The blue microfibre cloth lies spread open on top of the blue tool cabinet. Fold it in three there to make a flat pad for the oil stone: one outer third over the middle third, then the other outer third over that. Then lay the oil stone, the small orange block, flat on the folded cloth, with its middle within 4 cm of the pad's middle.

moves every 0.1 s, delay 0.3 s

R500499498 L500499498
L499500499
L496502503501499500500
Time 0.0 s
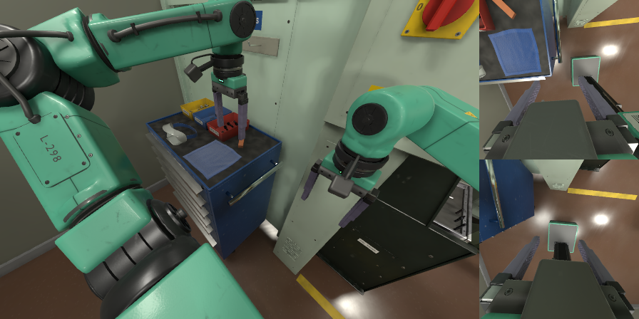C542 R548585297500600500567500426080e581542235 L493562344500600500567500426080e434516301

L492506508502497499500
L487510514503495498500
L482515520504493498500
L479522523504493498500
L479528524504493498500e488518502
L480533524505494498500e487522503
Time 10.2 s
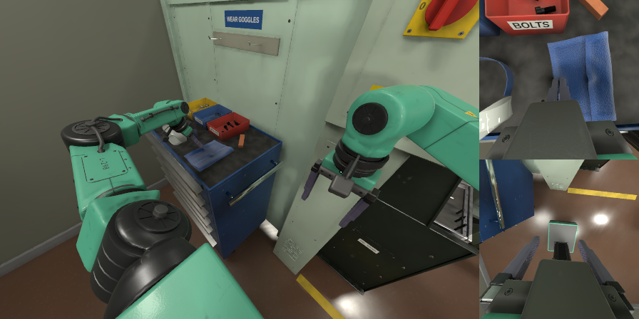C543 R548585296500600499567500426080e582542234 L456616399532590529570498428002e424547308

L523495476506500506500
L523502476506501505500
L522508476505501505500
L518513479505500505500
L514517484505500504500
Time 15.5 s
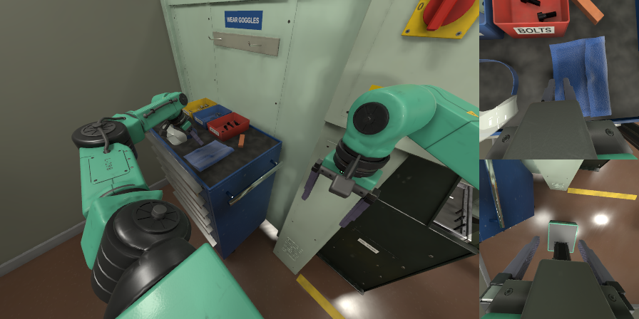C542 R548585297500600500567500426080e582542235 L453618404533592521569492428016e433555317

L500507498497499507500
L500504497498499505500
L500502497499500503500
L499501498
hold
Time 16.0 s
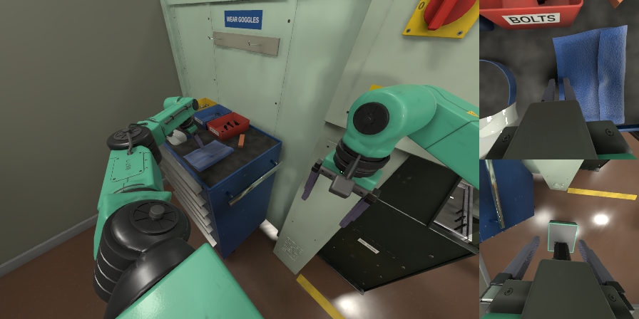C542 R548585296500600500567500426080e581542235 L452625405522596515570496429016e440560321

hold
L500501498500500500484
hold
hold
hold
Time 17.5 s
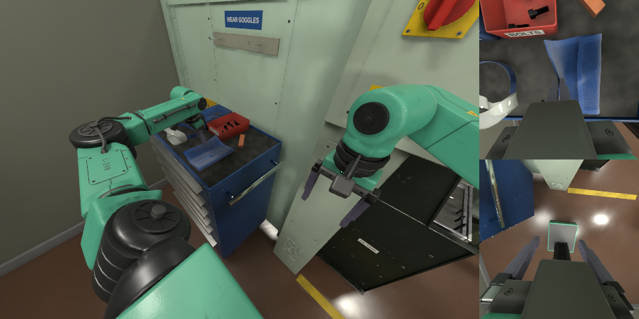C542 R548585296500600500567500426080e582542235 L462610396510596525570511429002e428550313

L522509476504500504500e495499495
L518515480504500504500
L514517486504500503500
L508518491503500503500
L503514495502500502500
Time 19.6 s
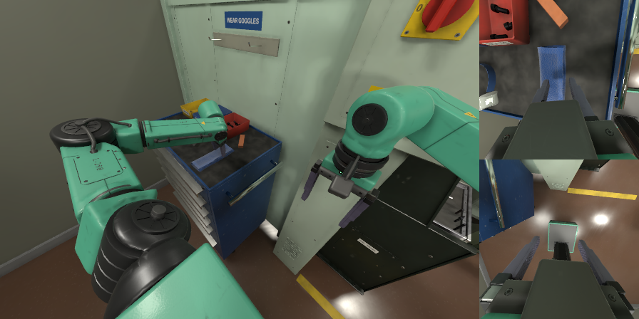C542 R548585297500600500567500426080e582542235 L480613388501593536577522440040e428551313

L523497529502485494500
L523499529502485494500
L523501528502486493500
L522503526503486493500
L519505523503486494500
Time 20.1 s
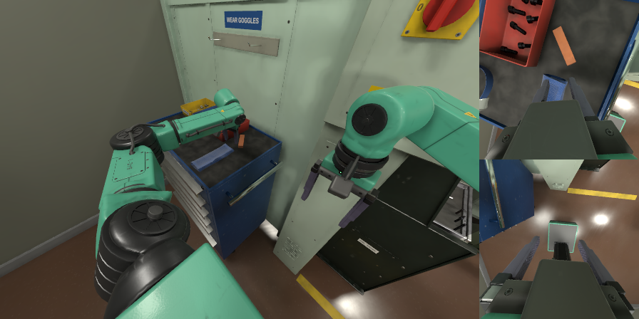C543 R548585296500600500567500426080e581542235 L493611404503593537593512464040e444562323

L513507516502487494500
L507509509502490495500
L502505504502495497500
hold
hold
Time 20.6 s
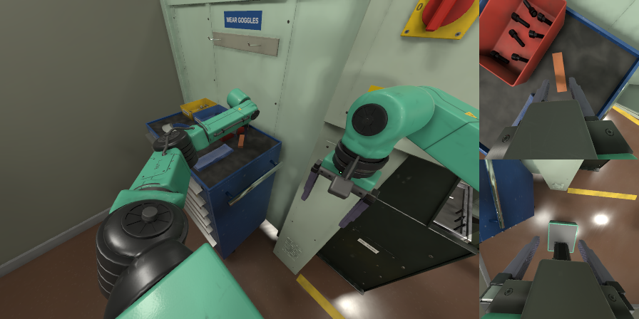C543 R548586296500600500567500426080e581542235 L501616415504592540599500489040e460567327

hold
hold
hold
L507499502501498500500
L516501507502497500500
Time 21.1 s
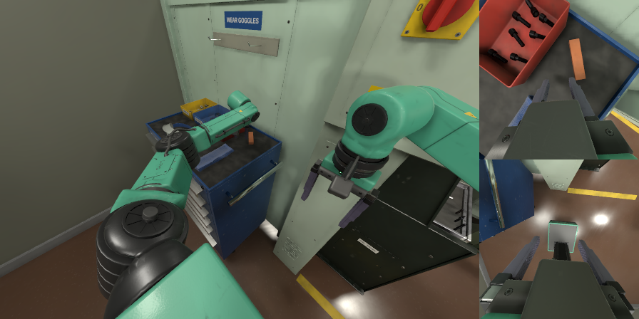C542 R548585296500600500567500426080e581542235 L502616415504591541599500489040e460567327

L524504511504496500500
L527508513504496500500
L518512509504496500500
L507514502504497500500
L499513499503498500500
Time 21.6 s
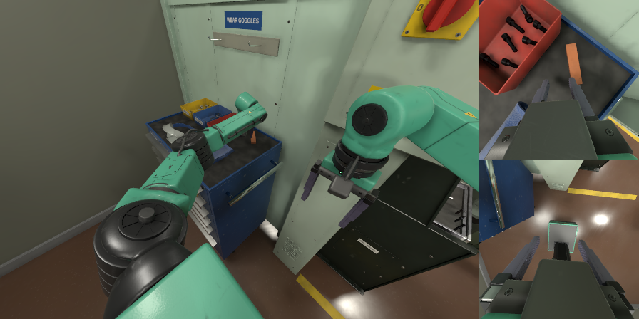C543 R548585296500600500567500426080e581542235 L511618420502590544600500494040e475567327

L497509498
L497510498
hold
hold
hold
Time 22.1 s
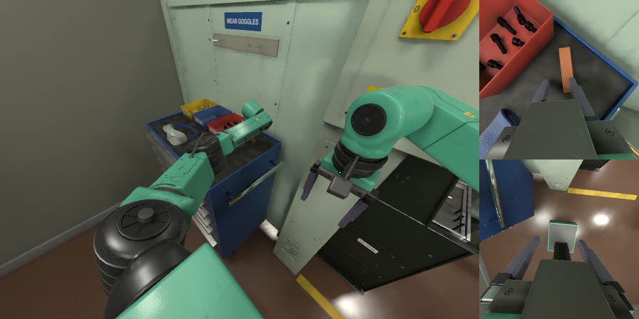C542 R548585297500600500567500426080e581542236 L513622423502587549600499498040e478570328

L498504499499500502500
L500500500500499502500
L507499502503498502500
L513500503506498502500
L511506501506499502500
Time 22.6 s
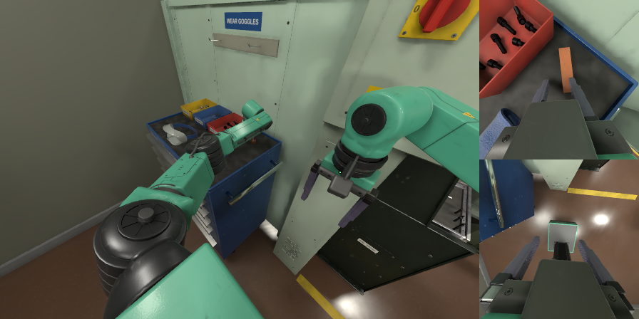C542 R548586297500600500567500426080e581542236 L513622422501587549600500498040e478569327

L505513499506499501500
L501517498503499501500
L501520498
L501521498
hold
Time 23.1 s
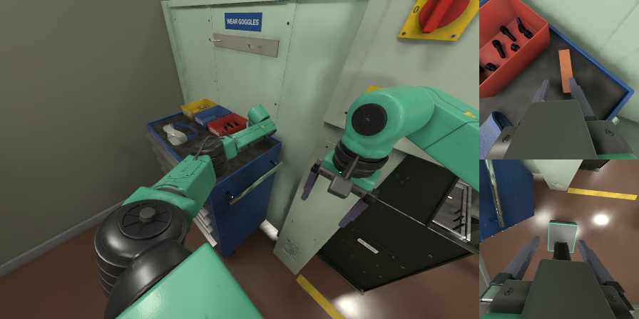C542 R548585297500600500567500426080e582542237 L517622426499580559600500502040e480572328

hold
L501510499
L501500499
L502490499e499491502
L502481499500500501500
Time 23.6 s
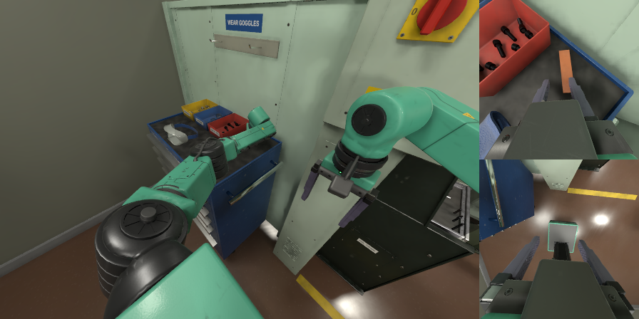C542 R548585297500600500567500426080e582542237 L517622426499581559600500502040e480572328

L506481499504498501500
L511488499507497501500
L509495499505497500500
L504499499502499500500
hold
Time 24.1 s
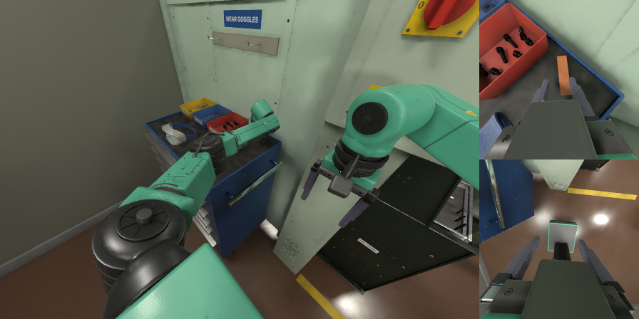C542 R547585296500600500568500426080e581542235 L521616425496578562600502505040e481569326

hold
hold
hold
L500498495
L500498495
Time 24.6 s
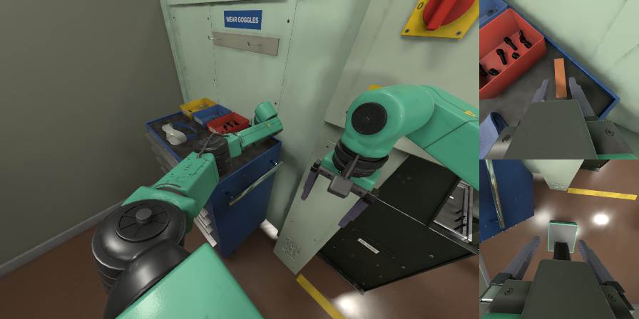C543 R547585296500600500567500426080e581542235 L521616425495578563600502505040e482569325

hold
hold
hold
hold
L500505498
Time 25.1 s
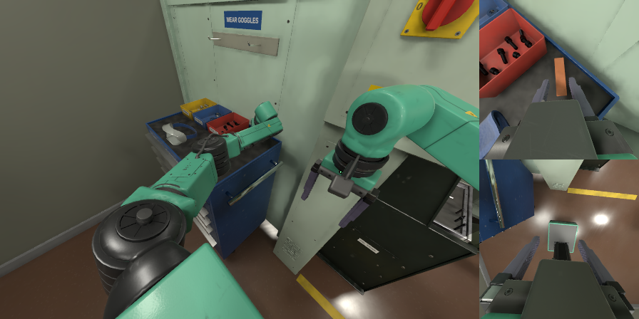C543 R547585296500600500567500426080e581542235 L521616425495578563600502505040e481570326

L500512498501499499500
L500514498
L500513498
L500510498501500499500
L500506498
L499502498
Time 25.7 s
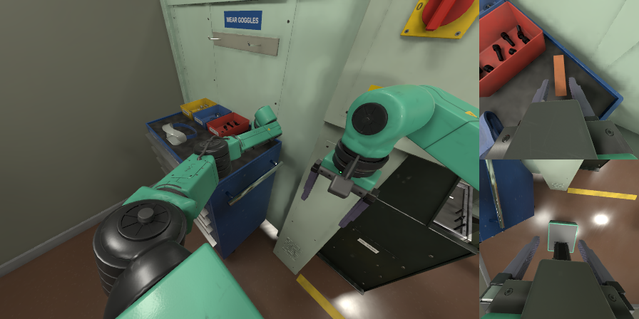C543 R547585296500600500567500426080e581542235 L521621425495577563600501506040e483572325

hold
hold
hold
hold
L499499498
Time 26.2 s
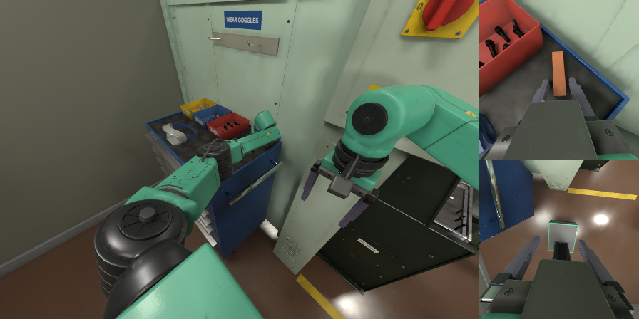C543 R547585296500600500567500426080e581542235 L522624425496577564600500506040e483573324

hold
hold
hold
L499499497500500500460
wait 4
L500498497
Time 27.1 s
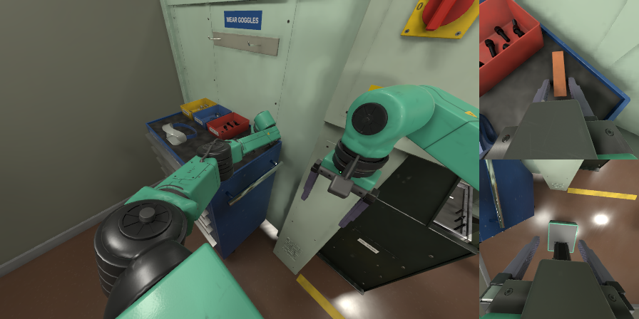C543 R547585296500600500567500426080e581542235 L521624426496577564600500506024e483573324

L499492497
L499482496
L497470496
L497459495501502500500
L494454493501506500500
L487455488500509500500e464486505
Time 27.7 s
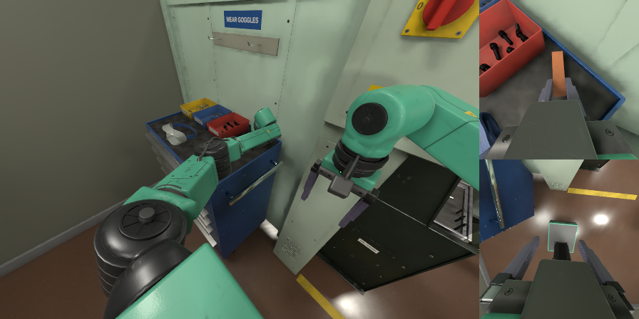C543 R547585296500600500567500426080e581542235 L521618425496577564600500506024e480571325

L478465483500512500500
L468481477500513500500
L462492472499513500500
L460498470499513500500
L460500470499513500500
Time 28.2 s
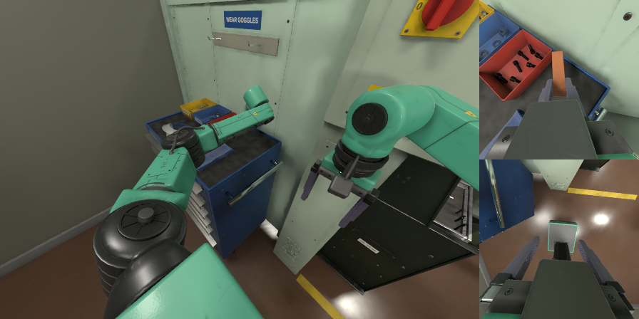C543 R547585296500600500567500426080e581542235 L510598417509576564599500486024e456565326

L461501469499512500500
L461501469499512500500
L460502470499513500500e465468463
L460506470499513500500
L462512471500513500500
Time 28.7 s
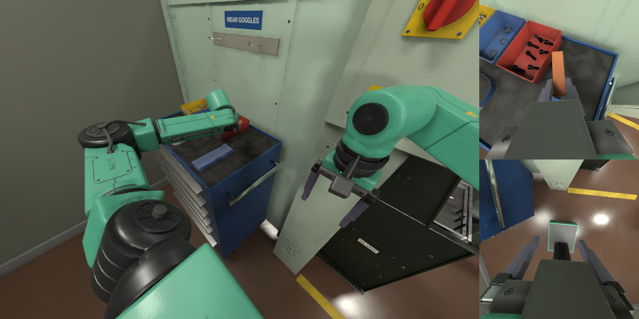C542 R548585296500600500567500426080e581542235 L489599401523576560593501463024e427549311

L465519472500512500500
L468527474499512500500
L474530478499512500500
L482528483500512500500
L488523488500512500500
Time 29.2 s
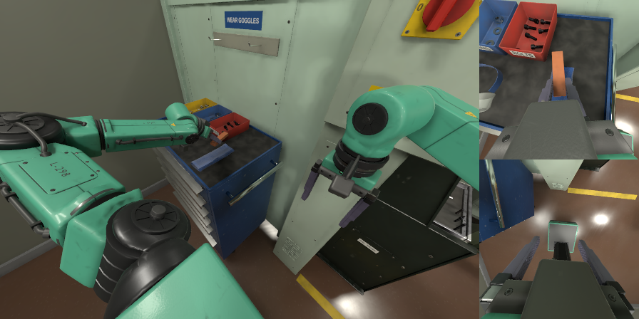C542 R548585297500600500567500426080e582542235 L471607388536576553583500444024e416538294

L493517493500511500500
L498512495500509501500
L500508497
L500504498
hold
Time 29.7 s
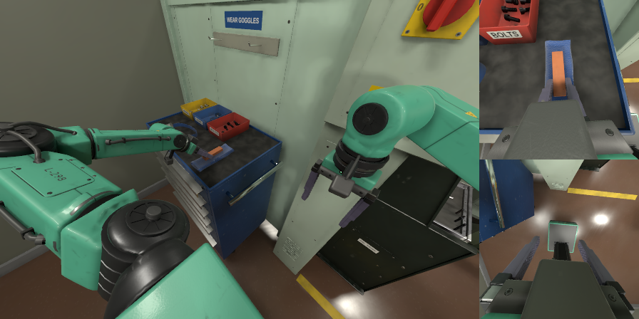C542 R548585297500600500567500426080e582542235 L466619383547576545569500428024e414542292

hold
hold
hold
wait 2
L501500499
hold
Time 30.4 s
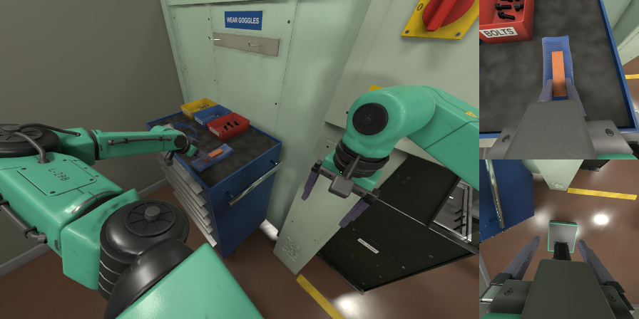C542 R548585297500600500567500426080e582542235 L466621383547577544569500427024e414542293

hold
hold
L500499499500500500522
hold
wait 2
L500493498
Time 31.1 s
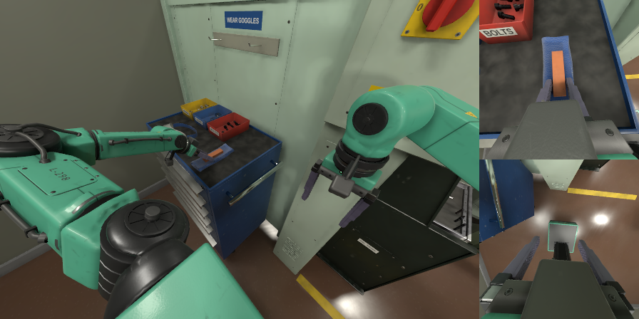C542 R548585297500600500567500426080e582542235 L466621383546577544569500427046e414542293

L500483498
L500471496
L500460492
L501455485
L501454479
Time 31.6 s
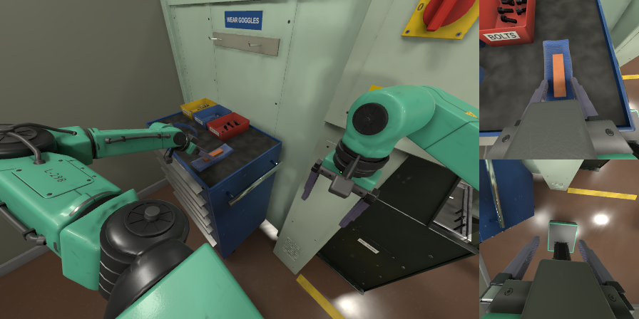C542 R548585297500600500567500426080e582542235 L466614383546577544569500428046e414541290

L501458478
L501466479
L501477485
L501490493
hold
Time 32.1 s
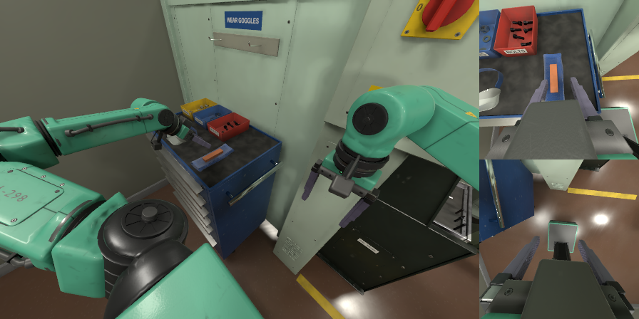C542 R548585297500600500567500426080e582542235 L466591373546577545569501428046e411536278

hold
hold
hold
hold
hold
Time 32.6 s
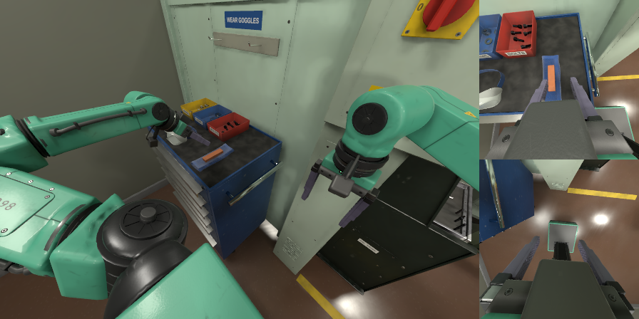C542 R548585297500600500567500426080e581542235 L466590372546577544569500427046e411536276

hold
hold
hold
hold
hold
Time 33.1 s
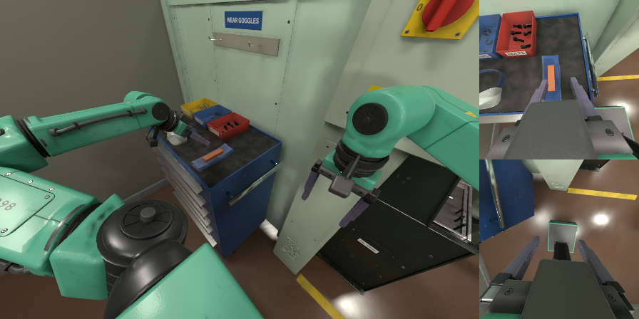C542 R548585297500600500567500426080e582542235 L466590372546577544569500427046e411536276

hold
hold
hold
hold
hold
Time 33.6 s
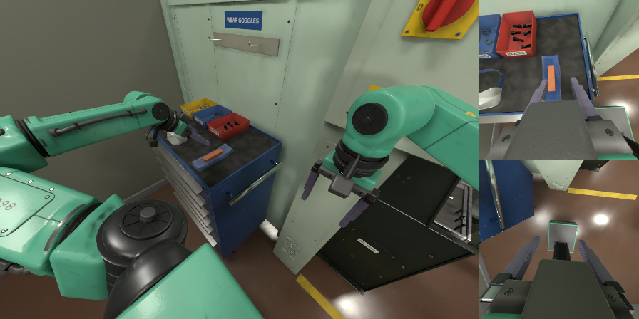C542 R548585297500600500567500426080e582542235 L466590372546577544569500427046e411536276

done
